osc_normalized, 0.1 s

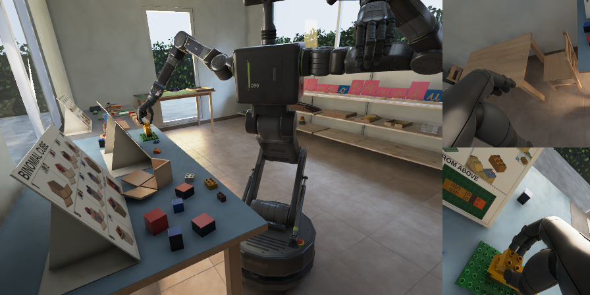R 92 -731 841, 0 0 -100, 79 -61 0, 25, tips 14 27 124, 23 68 125, 6 67 125, -10 43 56, -22 42 51. L 375 340 1128, 0 0 -100, -100 0 0, 96, tips 15 12 123, 21 -106 124, 4 -106 125, -13 -107 122, -28 -104 102. Base. Camera 1079 309 1146, -82 -45 -34, -46 89 -6

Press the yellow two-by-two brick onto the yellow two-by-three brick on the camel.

[-0.004, 0.002, -0.014, 0.000, 0.000, 0.000, 0.78, 0.000, 0.000, 0.000, 0.000, 0.000, 0.000, 0.000, 0.000, 0.000, 0.000, 0.000, 0.000, 0.000, 0.000, 0.000, 0.000, 0.000, 0.000, 0.000, 0.000, 0.000, -1.00, 0.000, 0.000, 0.000, 0.000, 0.000, 0.000, 0.000, 0.000, 0.000, 0.000, 0.000, 0.000, 0.000, 0.000, 0.000, 0.000, 0.000, 0.000]
